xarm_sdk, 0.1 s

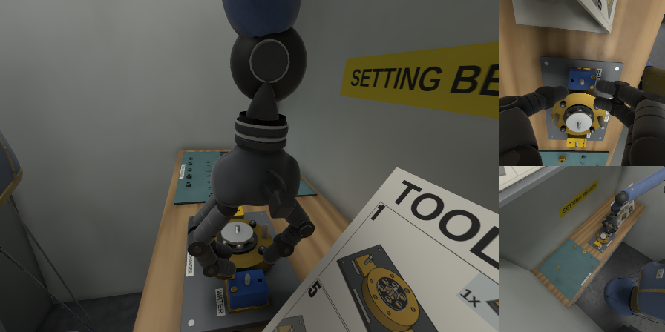R 533 -436 79, -3 2 -100, -95 30 3, 43, tips 0 -34 162, 15 31 162, -15 31 161. Camera 394 -649 328, 49 79 -37, 86 -51 5
arm.set_servo_cartesian([532.5, -436.3, 79.0, 178.3, 0.6, -107.8])
arm.set_gripper_position(240)
arm.move_thumb(0.0, -34.1, 161.9)
arm.move_index(15.2, 31.3, 161.9)
arm.move_middle(-15.2, 31.5, 161.4)

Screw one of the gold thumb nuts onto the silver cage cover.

arm.set_servo_cartesian([551.3, -404.8, 108.7, 178.3, 0.6, -102.7])
arm.set_gripper_position(186)
arm.move_thumb(0.0, -30.3, 158.7)
arm.move_index(15.2, 25.8, 160.2)
arm.move_middle(-15.2, 26.0, 160.4)
